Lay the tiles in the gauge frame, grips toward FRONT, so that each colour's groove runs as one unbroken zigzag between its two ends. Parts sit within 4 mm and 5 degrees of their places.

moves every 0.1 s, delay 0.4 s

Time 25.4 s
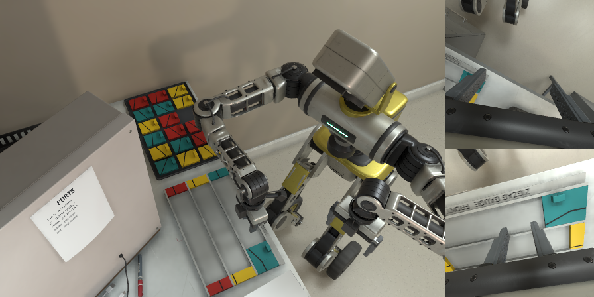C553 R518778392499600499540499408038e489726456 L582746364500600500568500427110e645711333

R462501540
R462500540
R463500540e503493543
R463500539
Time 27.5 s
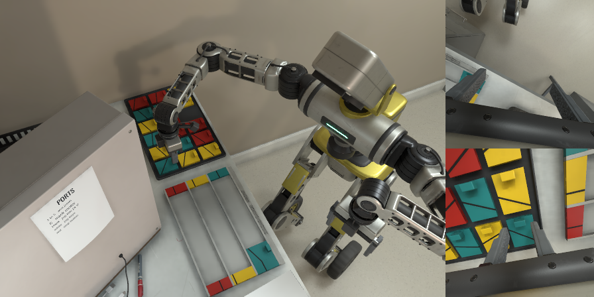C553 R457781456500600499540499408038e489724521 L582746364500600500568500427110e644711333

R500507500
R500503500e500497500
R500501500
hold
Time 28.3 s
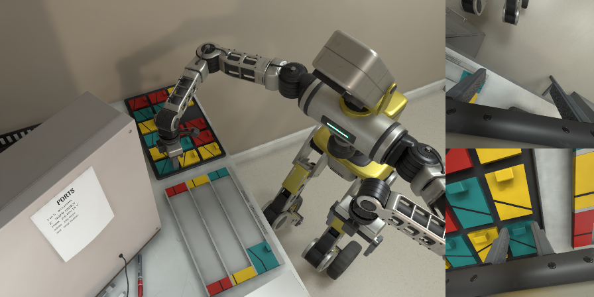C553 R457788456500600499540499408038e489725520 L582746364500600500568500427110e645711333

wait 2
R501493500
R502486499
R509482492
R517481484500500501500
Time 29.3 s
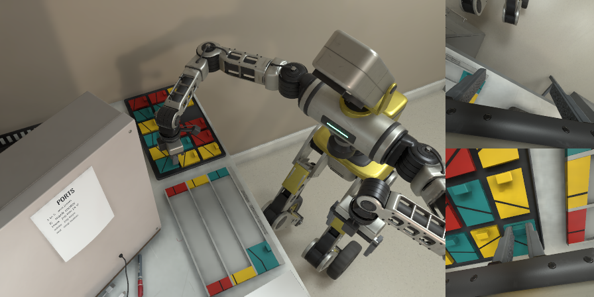C553 R459783454500600499540499408021e489724520 L582746364500600500568500427110e645711333

R538500464499500502500e490499470
R538500464499500502500
R538499464499500501500
R538498463499500501500
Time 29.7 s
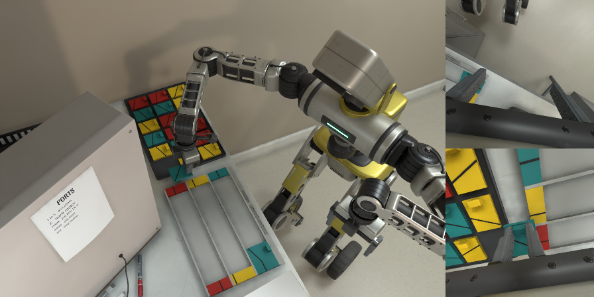C553 R473779441497600498540500408021e486725513 L582746364500600500568500427110e645711333

R538500463499500502500
R538500463
R539500464499500501500
R538500464498500502500
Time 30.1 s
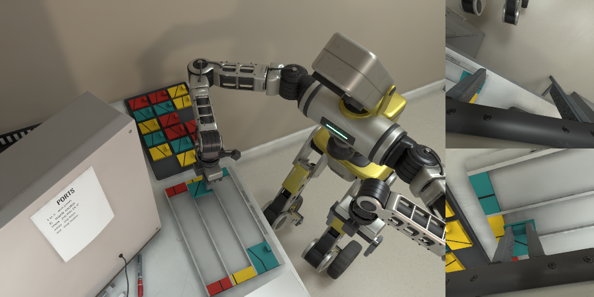C553 R490779425494600497540500408021e482725498 L582746364500600500568500427110e644712333

R538500465498499502500e511499453
R537501466499499502500e515498453
R532502470e516500459
R526504476499500501500
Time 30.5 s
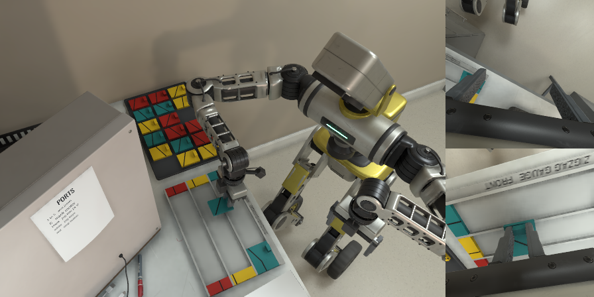C553 R507779409492600496540500408021e482727477 L582746364500600500568500427110e644712333

R517504484
R510505490
R504504495
hold
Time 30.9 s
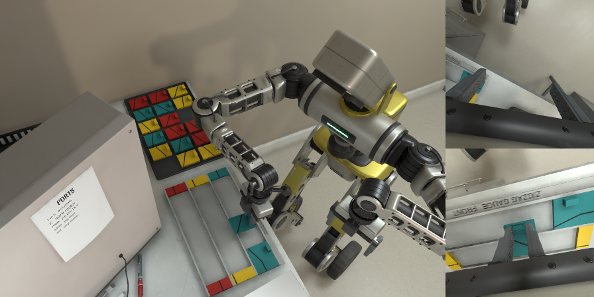C553 R522780394488599495541500409021e488727456 L582746364500600500568500427110e644711333

hold
R499506499
R499511498500499501500
R500512498
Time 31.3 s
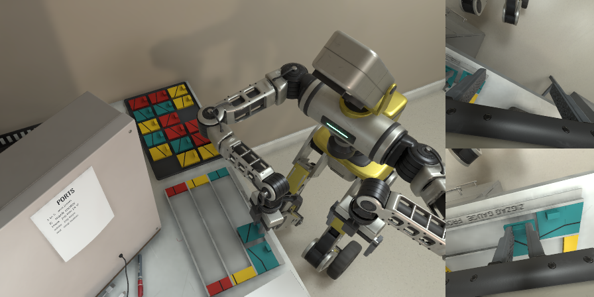C553 R528782389488599494541500409021e492728450 L582746364500600500568500427110e644711333

R502509499
R505505498
R508502496500500499500
R506501497501500496500
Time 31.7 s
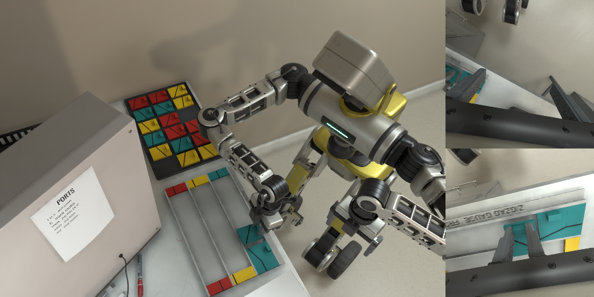C553 R527784388487599494541500409021e492729450 L582746364500600500568500427110e644711333

R503501498502500493500
R502502499503500491500
R502503499502500492500
R502503499501500495500
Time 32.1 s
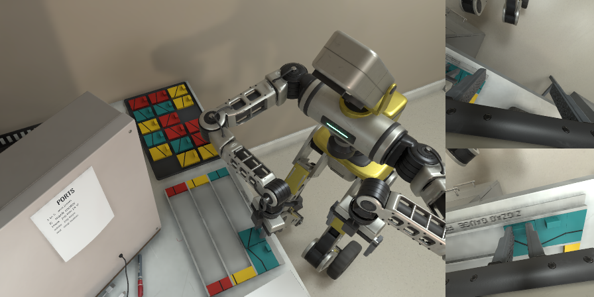C553 R529787387487599494541500409021e493731448 L582746364500600500568500427110e644711333

R501502499
hold
hold
R501501499500500500517
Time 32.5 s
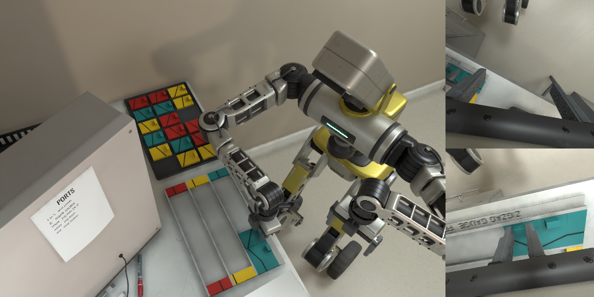C553 R529787387497600499541500409021e493732449 L582746364500600500568500427110e644711333

hold
hold
hold
hold
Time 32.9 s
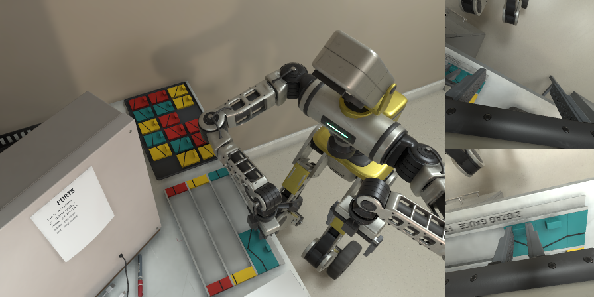C553 R529788387499600499541500409021e493733450 L582746364500600500568500427110e644711333

hold
R500493501
R499485502
R495479508
R490478517e489486517
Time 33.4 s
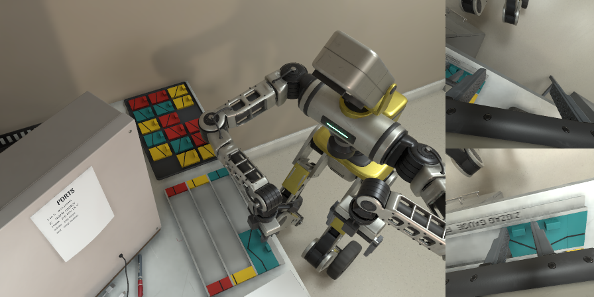C553 R529788387499600499541500409038e493733449 L582746364500600500568500427110e645711333

R482484531e483489532
R476491542e480495545
R473497546e482499552
R473499547e486499555
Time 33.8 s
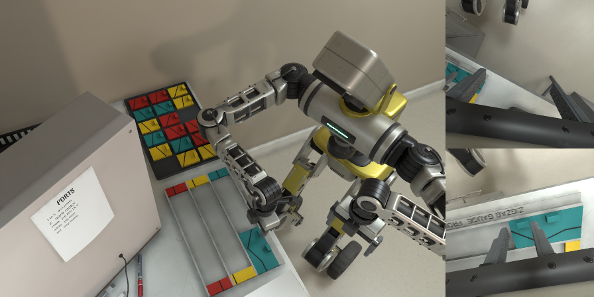C553 R528781389499600499541500409038e491730451 L582746364500600500568500427110e644711333

R473501547e491498555
R473502547501500499500
R472500547
R472500547
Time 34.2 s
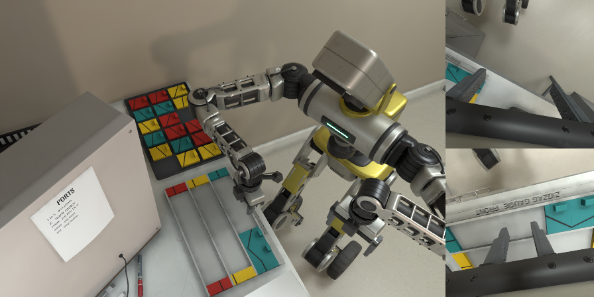C553 R517777408498600498541499409038e484727469 L582746364500600500568500427110e645711333

R473500546
R473500546
R473500546
R472500547
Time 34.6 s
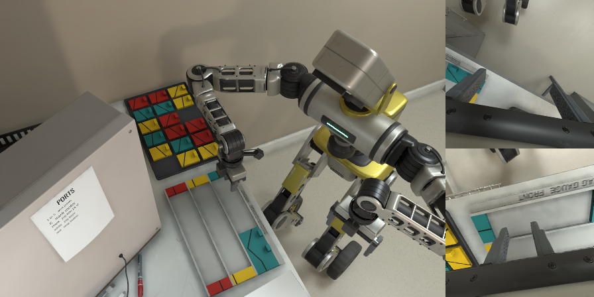C553 R505778428499600499541499409038e482727494 L582746364500600500568500427110e645711333

R472500547
R473500547
R473500547
R472500547
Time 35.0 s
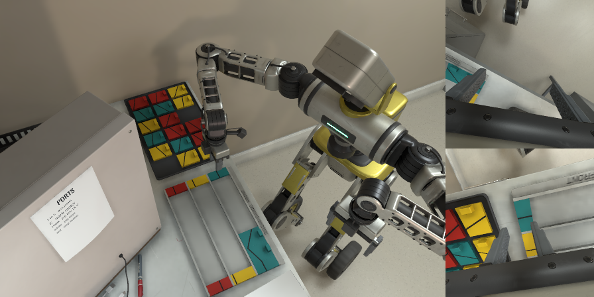C553 R493778449499600499541499409038e488724519 L582746364500600500568500427110e645711333

R472500547e526496525
R473500547e524498521
R473500547500501500500
R472500547
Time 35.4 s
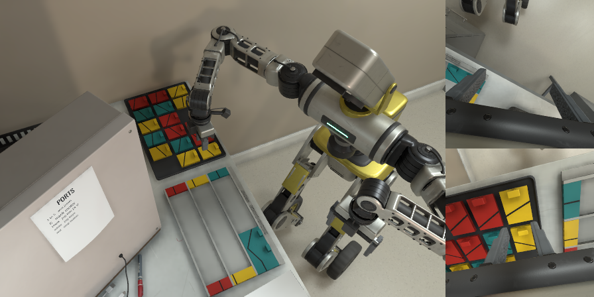C553 R481778470499600499541499409038e501721538 L582746364500600500568500427110e645711333

R472501547501500500500
R473501546
R473501547
R473501546e502502502
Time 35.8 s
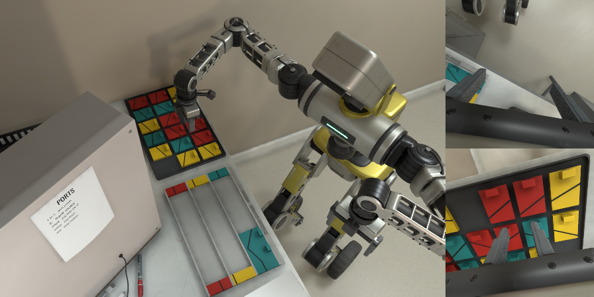C553 R468778491500600498540499409038e512719548 L582746364500600500568500427110e644711333

R476503539e499504500
R481506530
R487507521
R493506513
